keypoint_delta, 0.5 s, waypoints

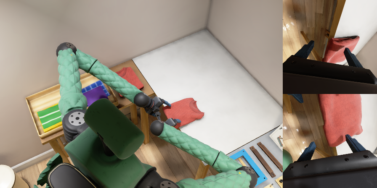R 133 1598 876, 45 77 45, 69 -62 36, 94. L 80 1598 993, 64 76 11, 69 -63 36, 94. Base. Camera 1620, -3 82 57, 100 4 0

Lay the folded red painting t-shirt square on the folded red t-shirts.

R533506519495504498503497503 L533506517504497501496505497 B500500500
